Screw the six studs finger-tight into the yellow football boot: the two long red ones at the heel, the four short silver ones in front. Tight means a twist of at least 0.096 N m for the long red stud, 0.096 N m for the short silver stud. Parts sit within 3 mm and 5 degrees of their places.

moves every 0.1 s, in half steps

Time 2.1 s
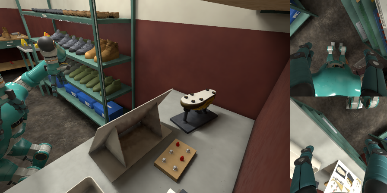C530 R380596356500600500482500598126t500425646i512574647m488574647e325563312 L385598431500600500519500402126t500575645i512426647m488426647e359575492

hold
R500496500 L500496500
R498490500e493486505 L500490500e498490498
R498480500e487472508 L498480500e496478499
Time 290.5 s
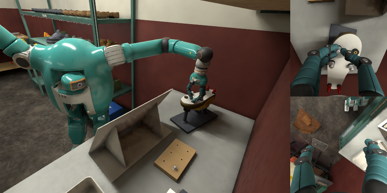C530 R333534359500600500600500508126t500425646i512574647m488574647e303496424 L571601420499600501431499572005t500513645i512492646m488490646e535546484

Li500505497
hold
Li500506497m500508497
Lt500490496m500509497
Li500507497m500509496
Lt500489495
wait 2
L500498500500496500500t500495498i500503499m500504498
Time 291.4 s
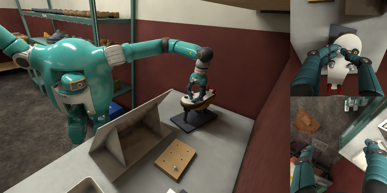C530 R333534359500600500600500508126t500425646i512574647m488574647e303496424 L571601420499600501430499572005t500513645i512492645m488490646e535546484

L500498500500488500500t500501500i500501500m500501500
L500498500500468500500t500502500i500498500m500499500e501504502
L500498500500444500500t500503500i500497500m500497500
L500500500500416500500t500503500i500495500m500496500e500498500
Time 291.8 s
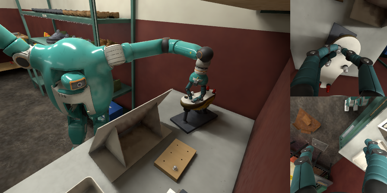C530 R333534359500600500600500508126t500425646i512574647m488574647e303495425 L571601420499600500411499546010t500516645i512490645m488487646e535546485

L500500500502396499500t500507500i500490501m500492500
L500500500502388499500i500488501e498498501
L500500500500386500500t500504500
L500500503500384500500i500496501m500497500e498498501
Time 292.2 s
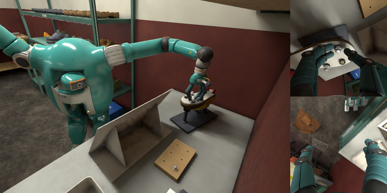C530 R333534359500600500600500508126t500425646i512574647m488574647e303496424 L571601420499600500404499472025t500522645i512480646m488480647e535545484

L498498501500386500500
L500498500500386500500e498498501
L500500500500386500500
L501502502500386500500e500496500
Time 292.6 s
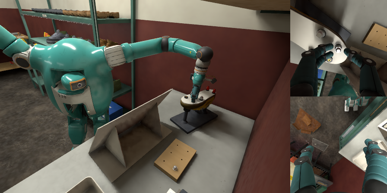C530 R333534359500600500600500508126t500425646i512574647m488574647e303496424 L571601420499600500470500405026t500522645i512479647m488479647e534544485

L500500500500386500500
L500500500500386500500e500496500
L500500500503386500500
L502498499500386500500e500496497
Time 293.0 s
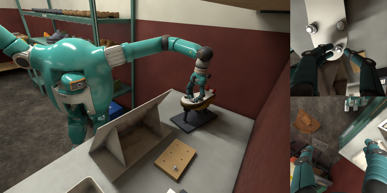C530 R333534359500600500600500508126t500425646i512574647m488574647e303496424 L571601420500600500544500410026t500522645i512479647m488479647e534543485

L502498499500384500500
L500500500500386500500e500496500
L498502501500386500500
L498502501500386500500e500496500
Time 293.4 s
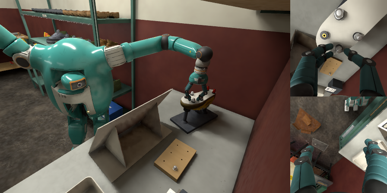C530 R333534359500600500600500508126t500425646i512574647m488574647e303496424 L571601420500600499599500487026t500522645i512479647m488479647e534542485

L500500500501388502500
L499500498500386500500e500496497
L499500498502386499500
L500500500500386500500e500494497
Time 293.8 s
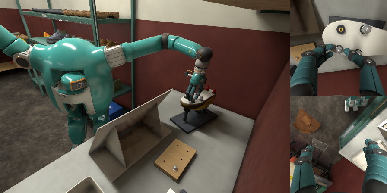C530 R333534359500600500600500508126t500425646i512574647m488574647e303496424 L571601420500600500574499567026t500522645i512479647m488479647e534540485

L502500499500390500500
L503500500500418500500
L501502502500450500500e500502500
L500500500500476500500
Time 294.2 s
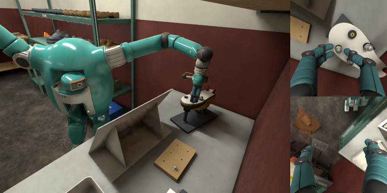C530 R333534359500600500600500508126t500425646i512574647m488574647e303496424 L571601420500600500528500596026t500522645i512479647m488479647e534539484

L500500500
hold
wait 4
L498502501
hold
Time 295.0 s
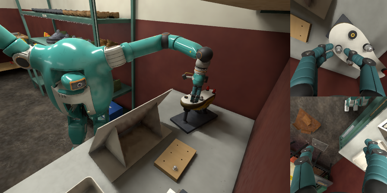C530 R333534359500600500600500508126t500425646i512574647m488574647e303496424 L571601420500600501528499596026t500522645i512479647m488479647e534540484

hold
hold
Lt500492500i500509500m500508500
Lt500497499i500503499m500502499
Lt500490497i500508498m500508498
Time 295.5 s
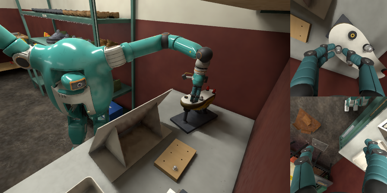C530 R333534359500600500600500508126t500425646i512574647m488574647e303496424 L571601420500600501528499596017t500518645i512484646m488483646e534540484

Lt500495500i500506500m500505500
Lt500497501i500504501m500503501
L502500499t500504501i500503501m500502501
Lt500499500
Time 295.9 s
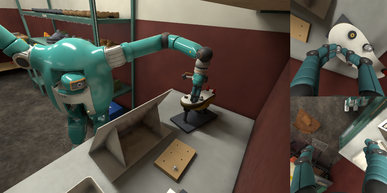C530 R333534359500600500600500508126t500425646i512574647m488574647e303496424 L571601420500600501528499596012t500516645i512488647m488487647e534540484

Lt500489496i500508497m500508497
Lt500479491i500514493m500514494
Lt500477489i500516492m500516493
Lt500479489
Li500516493
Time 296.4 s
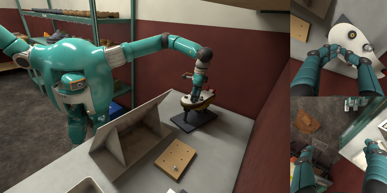C530 R333534359500600500600500508126t500425646i512574647m488574647e303496424 L572601420500600500528499596005t500512645i512491646m488490645e534540484

L499500498500510500500t500480490i500515493
L499500498500528500500m500513494
L499500498500554500500t500481490
L496502498500580500500e501506502
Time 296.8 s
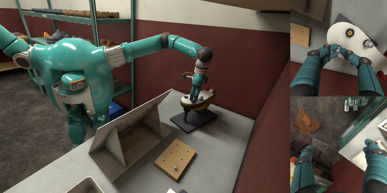C530 R333534359500600500600500508126t500425646i512574647m488574647e303496424 L572601420500600500548500588005t500512645i512491646m488490645e534540485

L496500498500596500500t500481491
L496500498501602502500i500514494m500512495e502508499
L496500498500602500500
L496500498500602500500e501508502
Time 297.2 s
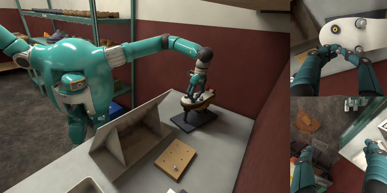C530 R333534359500600500600500508126t500425646i512574647m488574647e303496424 L572601420500600500591500541005t500513645i512491646m488490645e534541485

L496498498500602500500
L496500498500602500500e501506502
L494500499500602500500t500482491i500512494m500511495
L496498501500602500500t500483492m500510496e501508502
